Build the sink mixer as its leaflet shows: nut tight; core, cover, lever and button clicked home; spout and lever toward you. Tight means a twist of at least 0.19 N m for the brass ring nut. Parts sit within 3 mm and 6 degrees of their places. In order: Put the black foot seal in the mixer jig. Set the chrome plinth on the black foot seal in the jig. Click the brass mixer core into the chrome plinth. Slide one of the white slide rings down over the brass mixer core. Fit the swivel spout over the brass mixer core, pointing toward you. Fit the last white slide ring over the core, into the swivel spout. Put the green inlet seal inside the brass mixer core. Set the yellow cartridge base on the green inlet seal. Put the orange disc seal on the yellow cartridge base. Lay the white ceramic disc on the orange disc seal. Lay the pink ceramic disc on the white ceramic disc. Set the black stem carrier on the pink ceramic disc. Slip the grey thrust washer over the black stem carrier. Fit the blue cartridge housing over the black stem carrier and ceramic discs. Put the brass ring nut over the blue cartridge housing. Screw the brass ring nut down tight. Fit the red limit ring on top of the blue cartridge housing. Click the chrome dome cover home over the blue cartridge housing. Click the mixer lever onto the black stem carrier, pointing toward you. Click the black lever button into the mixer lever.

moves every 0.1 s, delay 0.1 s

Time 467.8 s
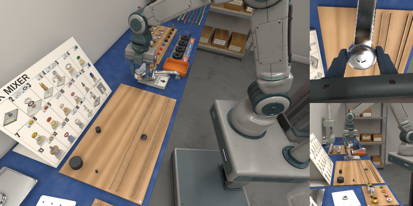C549 R497623398498600498597502475049e565521366

R505493516500519500500
R505493516500518500500
R505493517500519500500
R505493518500519500500
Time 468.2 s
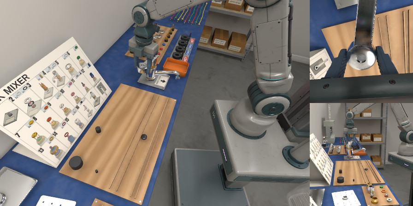C549 R499621404497600499588502452049e565521367

R505493518500519500500
R505493517500519500500
R505494516500519500500
R505494517500519499500
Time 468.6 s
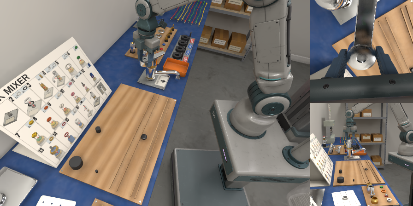C549 R501618411497600500570502429049e565521368

R505494518500519500500e500501507
R505494518500519500500
R506494517500519500500
R505495516500518500500
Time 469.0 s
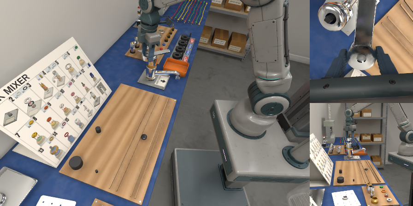C549 R503615419497600500544501410049e565522370

R505496517500518500500
R506496518500519500500
R506496518500519500500
R505497517501519500500
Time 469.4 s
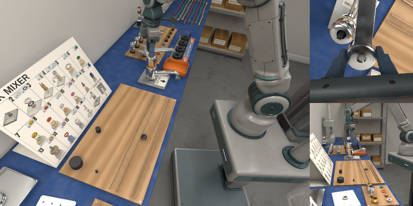C549 R504614426497600501517501401049e563523372

R505498517501518500500
R505500516500516500500
R505503514500512500500
R504507511500508500500
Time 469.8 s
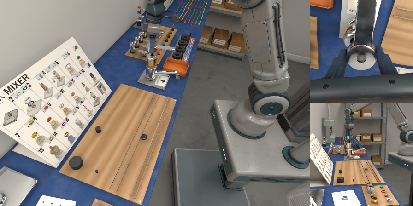C549 R506613433498600502494502400049e562524373

R502508506
R501507502
R500504499
R500501499
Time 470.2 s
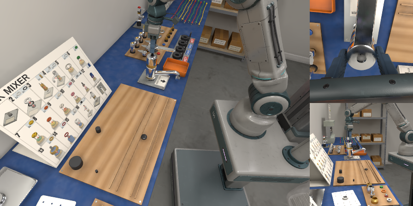C549 R507616436498600502487501401049e560525375

hold
hold
R500501500
R500503500
R500505500
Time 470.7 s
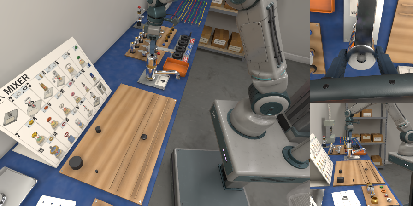C549 R507617436498600502487502401049e560525375

R500505500
R500505500
R500505500
R500505500
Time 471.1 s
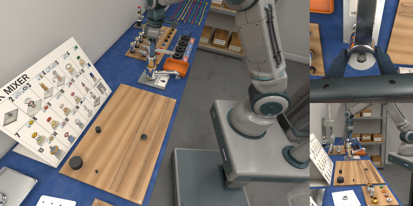C549 R507620436498600502487502401049e559526375

R500504500
R500504500
R500505500
R500505500
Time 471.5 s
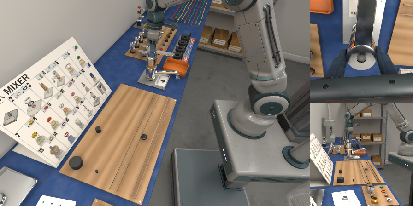C549 R507622436498600502487502401049e558527375

R500505500
R500505500
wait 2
R499503500
R499503500500500499514
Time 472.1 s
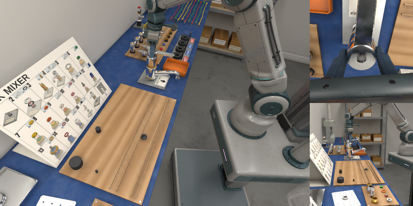C549 R507622436498600502487501401049e558527376

R499502500500500500510
hold
hold
R501498500
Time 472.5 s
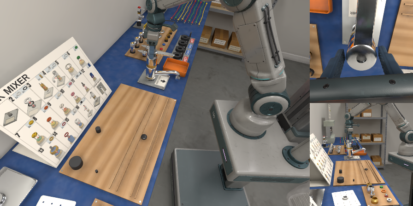C549 R506623436498600502487501401059e558527376

R500491500
R500482498
R500477486500496500500
R500478472500490500480
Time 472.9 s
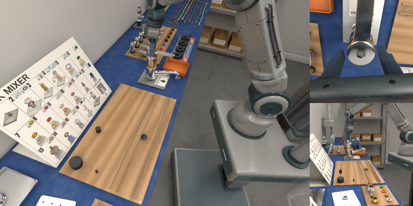C549 R506618435498600502487501401059e559526375

R500488461500485499500
R499499455500482499500
R498507453500481500500
R499509453500481500500
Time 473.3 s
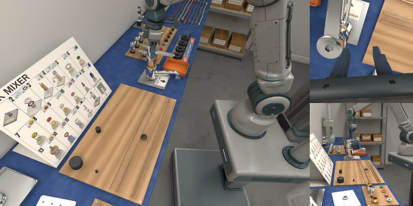C549 R506615415497600501514502401039e568519366

R499510453500481500500
R498512453499481500500
R499514454499480500500
R500515454500480500500
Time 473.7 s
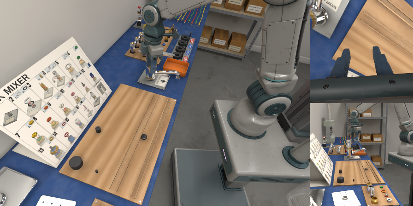C549 R506619397497600501539502408039e572517361

R500516454500481500500
R499517454500481500500
R499518454500481500500
R499519454499481500500
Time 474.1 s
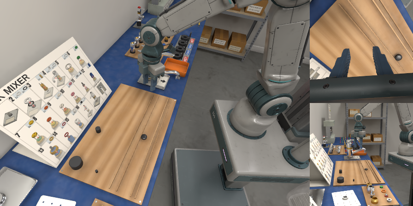C549 R506626378497600500564502423039e573516357

R499520455499481500500
R499522455500481500500
R499524455500480500500
R500526456500480500500
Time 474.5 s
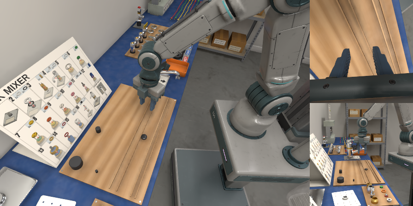C549 R506636358497600499583502444039e571518352

R499529460500482500500
R499530465499484500500
R499527477499490500500
R499522488500496500500
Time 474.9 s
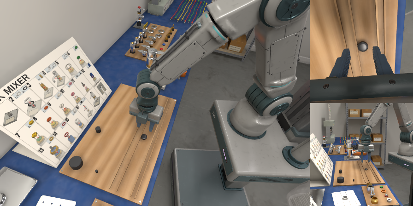C549 R506648342498600498595501468039e563522346

R500515496
R500510499
hold
hold
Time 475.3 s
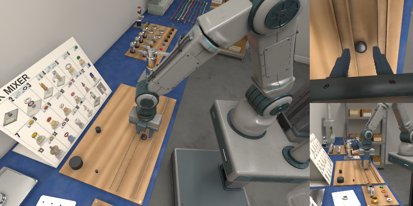C549 R505654341498600499595501469039e558526343

R500500500
hold
R500501500500499500500
R500505500
R500510500
R499511500499500500500
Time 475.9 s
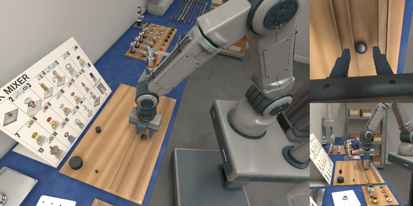C549 R505656341498600499595501470039e557527343

R499508500
R500506501
R501505500
hold
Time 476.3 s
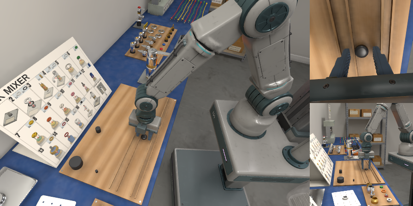C549 R505659341498600498595501470039e555528344

hold
R500499500500500500477
hold
hold
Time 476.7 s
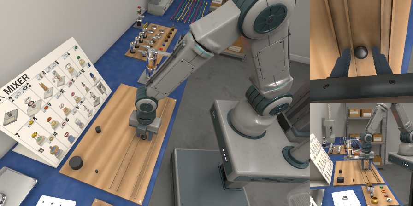C549 R504660341497600498595502470028e554529343

R502500500
hold
hold
hold
hold
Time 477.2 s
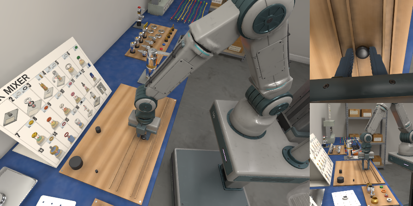C549 R504660341498600498595502470028e554529343

hold
hold
hold
hold
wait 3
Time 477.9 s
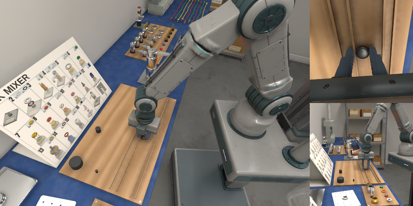C549 R504660341498600498595502470027e554529343

hold
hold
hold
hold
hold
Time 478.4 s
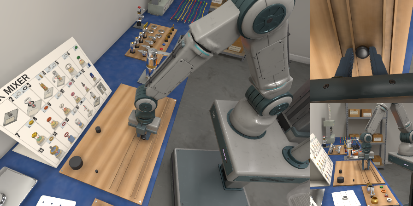C549 R504660341498600498595502470028e554529343

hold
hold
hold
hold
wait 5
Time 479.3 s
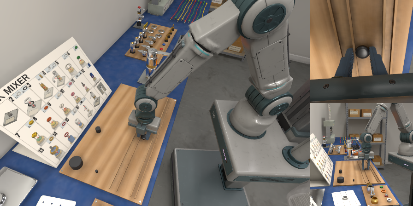C549 R504660341498600498595502470028e554529343

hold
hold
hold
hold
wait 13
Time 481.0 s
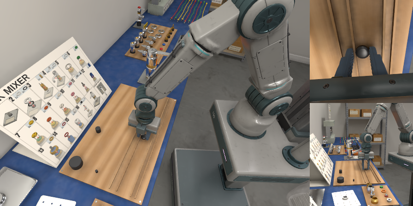C549 R504660341498600498595502470028e554529343

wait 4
R503498500
R502491500
R502481502
R503465511e522482511
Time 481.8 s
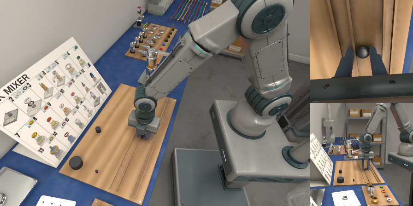C549 R504659341499600497595500470028e555529344

R501452523e530476518
R500461534
R499466541501500500491
R500468546
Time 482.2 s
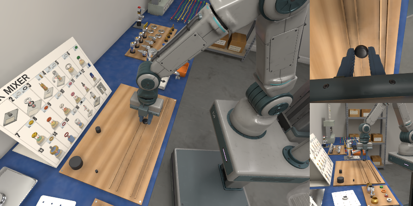C549 R505642352498600498595501470023e565521350

R501471548500500500500
R500474549
R501475549
R501476551
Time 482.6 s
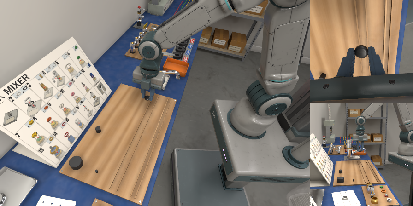C549 R506630372498600498595502470023e572517357

R501478551
R501480552
R501481553
R502481554
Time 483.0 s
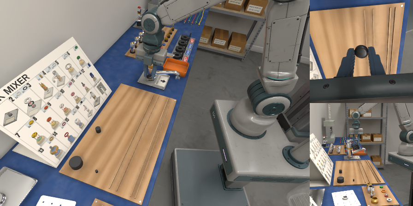C549 R507620395498600498595501470023e574516363

R502482554
R501484553
R500487553
R500490552
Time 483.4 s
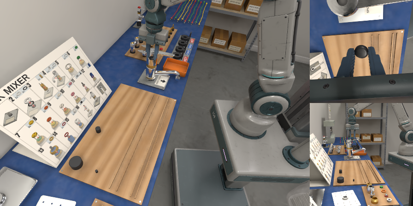C549 R509613418498600498595501470023e572518371

R501494548
R501501535
R501507521
R500508509
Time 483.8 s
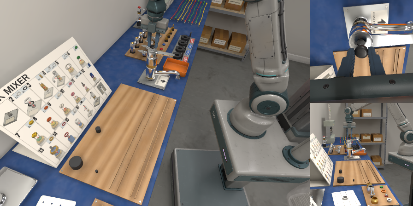C549 R509612436498600497595501470023e567522379

R500507502
R500505500
hold
hold
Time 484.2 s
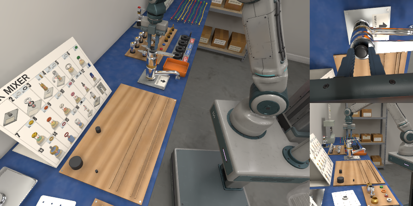C549 R509614437498600498595501470023e565523381

hold
R501500499
R501502499
R501504499
R500506499
R500506499
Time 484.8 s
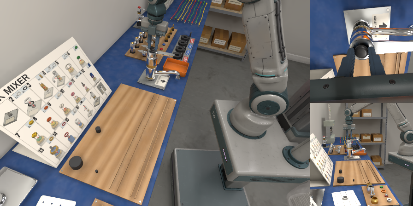C549 R510615437498600498595502470023e565523380

R500505500
R501506500
R501507500
R501508499
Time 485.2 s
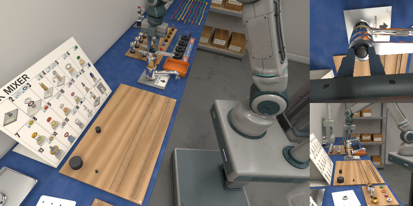C549 R509616437497600498595502470023e565523381

hold
hold
hold
R501504500
R501502500500501499514
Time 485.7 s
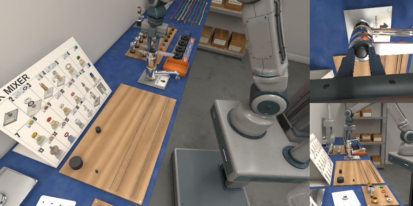C549 R510617436497600499595503470023e565523380

R501502500500501499509
hold
hold
R500498500
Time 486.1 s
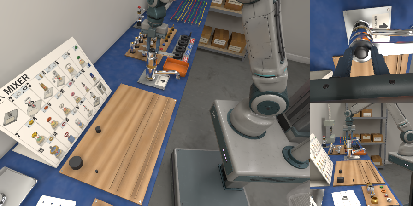C549 R510617436498600498595502469032e565524380

R500490500
R500479500
R501465500
R500456500
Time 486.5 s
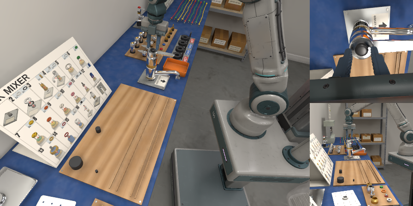C549 R510613436498600498595502469032e566523380

R499458500
R499467499
R500479499
R500487500
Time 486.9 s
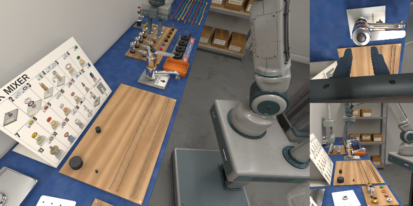C549 R510596436498600499595502469032e570520378

R500493501
hold
hold
hold
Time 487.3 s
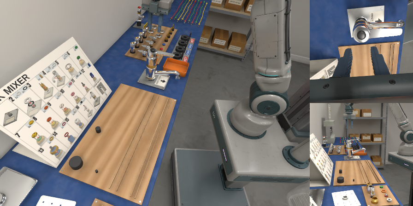C549 R510592436498600498595502469032e571520378

hold
hold
hold
hold
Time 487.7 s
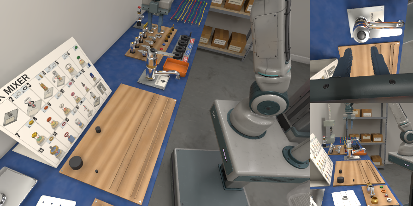C549 R510592436498600498595502469032e571520378

hold
hold
hold
hold
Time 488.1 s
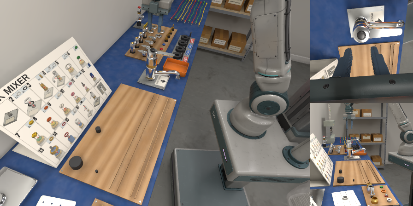C549 R510592436498600498595502469032e571520378

done
